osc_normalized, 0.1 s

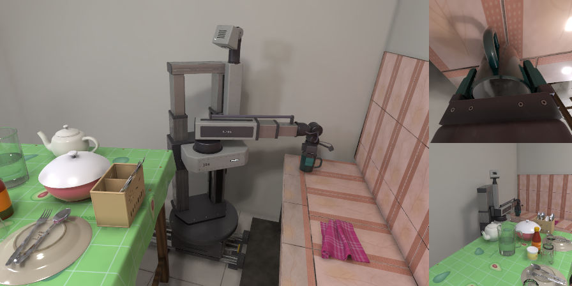R 224 539 63, 0 0 -100, 82 -58 0, 80. Base. Camera 1224 -410 729, -85 32 -41, 35 94 3

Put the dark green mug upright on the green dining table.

[0.000, 0.000, 0.013, 0.000, 0.000, 0.000, -0.28, 0.000, 0.000, 0.000]
